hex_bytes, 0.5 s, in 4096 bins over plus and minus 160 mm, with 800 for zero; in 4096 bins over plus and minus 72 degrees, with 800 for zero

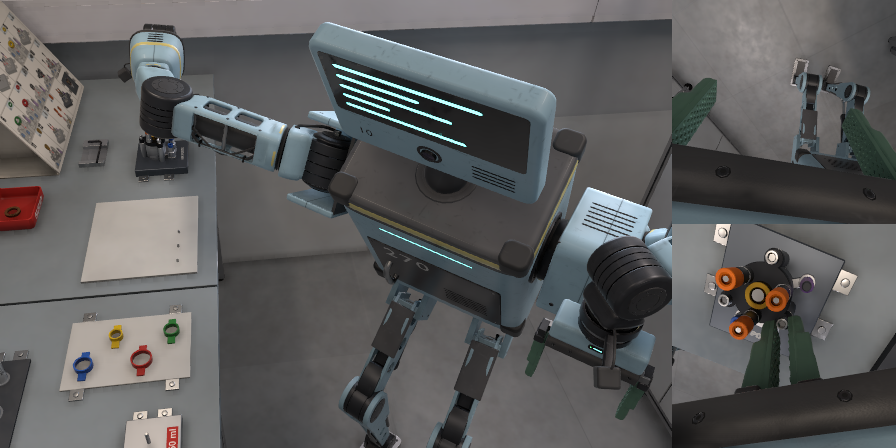R -401 864 1326, -8 98 -19, -67 9 74, 10. L 340 707 484, 0 100 0, -85 0 53, 110. Base. Camera 951, 2 66 75, 100 -3 0

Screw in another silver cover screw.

8128278018028012BFE0B800800800800800800000800800800
